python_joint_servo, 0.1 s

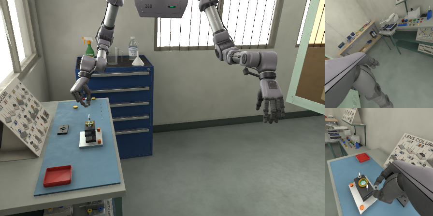R joints -31 20 108 0 -39 68, 338 -368 179, 24 36 -90, 74 -67 -7, 2, tips 15 33 124, 21 55 126, 5 45 63, -12 43 56, -28 40 51. L joints 21 21 78 22 -63 -5, 592 425 269, 0 0 -100, -100 0 0, 96, tips 15 12 123, 26 -105 124, 5 -106 125, -16 -106 122, -40 -102 103. Torso joints 777. Base. Camera 1528 0 703, -91 2 -41, 0 100 3
right.servo_j([-0.535, 0.353, 1.893, 0.004, -0.687, 1.188])
right.gripper.move(0.002)
right.move_thumb(0.015, 0.033, 0.124)
right.move_index(0.021, 0.055, 0.126)
right.move_middle(0.005, 0.045, 0.063)
right.move_ring(-0.012, 0.043, 0.056)
right.move_little(-0.028, 0.040, 0.051)
left.servo_j([0.369, 0.361, 1.367, 0.390, -1.104, -0.080])
left.gripper.move(0.096)
left.move_thumb(0.015, 0.012, 0.123)
left.move_index(0.026, -0.105, 0.124)
left.move_middle(0.005, -0.106, 0.125)
left.move_ring(-0.016, -0.106, 0.122)
left.move_little(-0.040, -0.102, 0.103)
torso.move(0.777)
base.move(0.000, 0.000, 0.000)

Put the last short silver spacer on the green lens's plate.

right.servo_j([-0.477, 0.241, 1.883, -0.175, -0.788, 1.333])
right.gripper.move(0.000)
right.move_thumb(0.019, 0.047, 0.120)
right.move_index(0.020, 0.040, 0.120)
right.move_middle(0.005, 0.045, 0.062)
